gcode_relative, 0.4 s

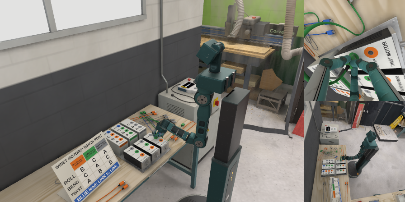R 447 2 112, 43 -2 -90, -41 89 -21, 11, tips 0 -18 152, -3 -1 149, -17 10 152. Base. Camera -479 1188 1252, 56 -68 -48, -78 -62 -2

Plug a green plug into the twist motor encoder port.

G91 G1 X-0.3 Y0.1 Z-2.8 A0.0 B0.0 C0.0 S9.8
M100 (thumb) 0.0 1.0 0.0
M100 (index) -1.0 -1.0 -1.0
M100 (middle) 1.0 0.0 -1.0
